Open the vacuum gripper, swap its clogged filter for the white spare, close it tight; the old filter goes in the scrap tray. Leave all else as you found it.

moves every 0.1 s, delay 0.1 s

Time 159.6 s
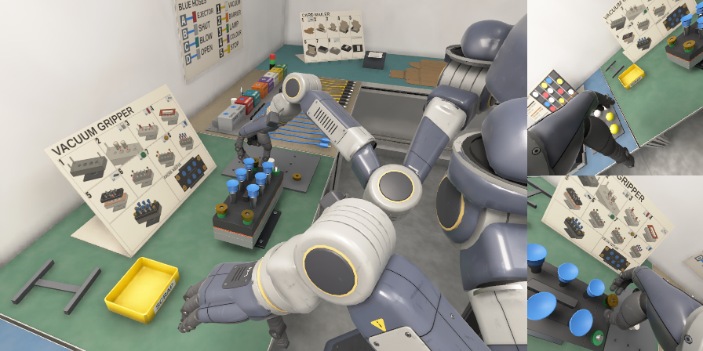C535 R494619437500600500413501549036t515522624i524572625m507573625r490541566l479539559e560596371 L493603312500600500592500461096t515512623i521394624m504394625r487393622l472396602e562593254

R500500501501549500500
R501499501501538500500e499492495
R501499501501518500500
hold
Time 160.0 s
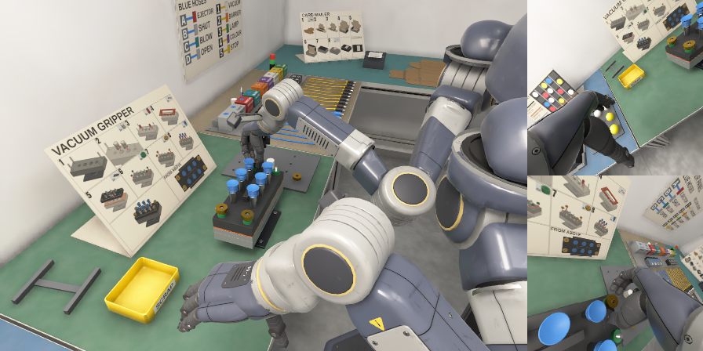C535 R494619437500600500457500590036t515522624i524572625m507573625r490541566l479539559e563594367 L493604312500600500592500461096t515512623i521394624m504394625r487393622l472396602e562593254

hold
hold
R501499500t500505500i499496501m499495500
hold
Rt500505500i500495500m500495500
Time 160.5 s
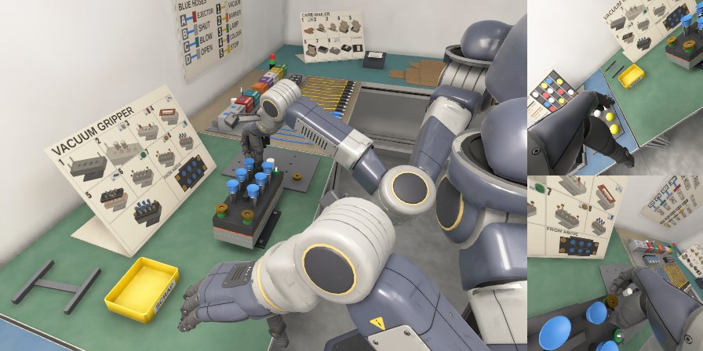C535 R494619437500600500458500591031t515524624i524570626m506570625r490541566l479539559e563593367 L493603312500600500592500461096t515512623i521394624m504394625r487393622l472396602e562593254

Rt500505500i500494500m500495500
Ri500494500m500495500
Rt500499500i500494500m500495500
Ri500494500m500499500
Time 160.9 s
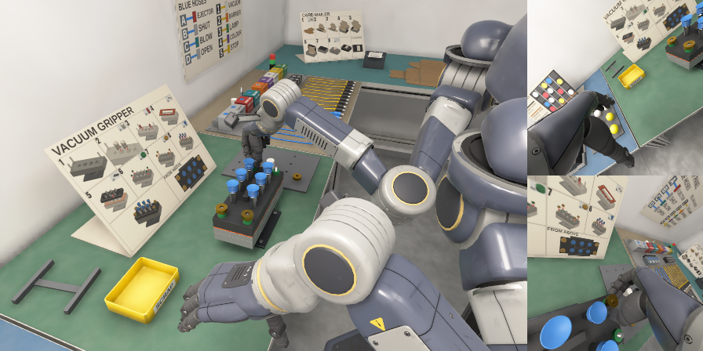C535 R494619437500600500458500591022t515528625i524564626m506564626r490541566l479539559e563593367 L493603312500600500592500461096t515512623i521394624m504394625r487393622l472396602e562593254

Rt500505499i500497499m500498499
Rt501515497i499496498m500495498r500500498l500501499
Rt502521494i498493497m500492497r500500497l501500497
R501500500500489500500t501516496i499494498m500494498l501500497
R501500501500469500500i499493498r500500497l501500497e502507503
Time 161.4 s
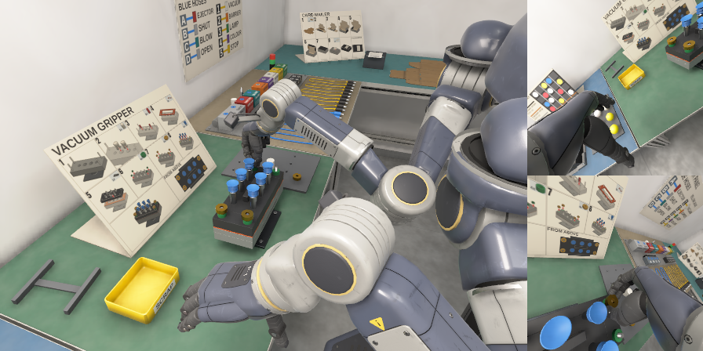C535 R494619437501600500458500591019t515529625i524562625m506563625r491541564l479539558e563593367 L493604312500600500592500461096t515512623i521394624m504394625r487393622l472396602e562593254

R502499501499455500500m499493497r499500497e499515512
R501499501499450500500t501516495i499492498l500500498
R501499501500449501500t501518494i498491497m500491496r500500497l500500498
R501499501500449501500t501520493l500500498
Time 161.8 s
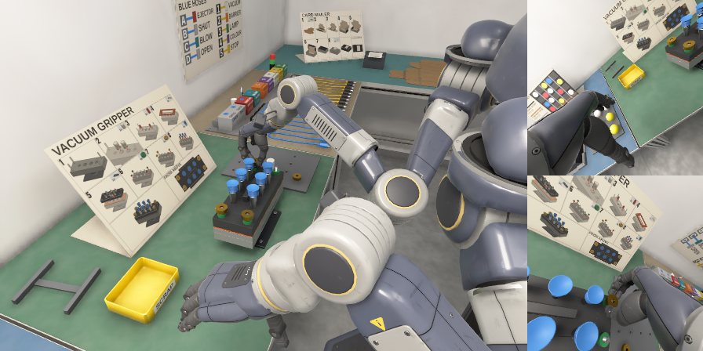C535 R494619437501600500414501551018t516529625i524562625m506563625r490540561l479539555e561598371 L493603312500600500592500461096t515512623i521394624m504394625r487393622l472396602e562593254

R501499501500449500500r500501497l500501498e469491530
R501498501499448500500i499491497
R501498501499458501500l500501499e476490532
R501498501499479501500
